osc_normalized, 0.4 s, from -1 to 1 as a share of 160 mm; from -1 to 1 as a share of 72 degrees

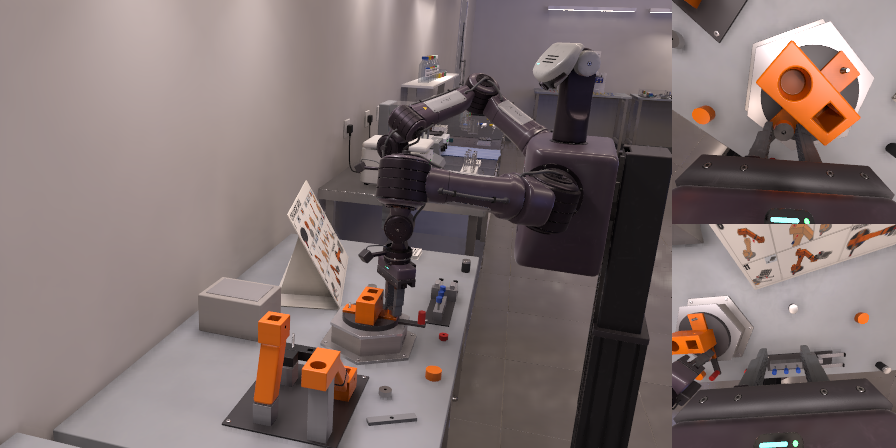R 486 -98 1043, 0 0 -100, 10 -99 0, 46. L 396 124 900, 1 0 -100, 68 -73 0, 32. Base. Camera 43 1473 1525, 34 -90 -29, -93 -36 4

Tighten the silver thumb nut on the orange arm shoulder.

[0.000, 0.000, 0.000, 0.000, 0.000, 0.000, 0.16, 0.001, 0.001, -0.001, -0.001, 0.001, 0.107, 0.42, 0.000, 0.000, 0.000]
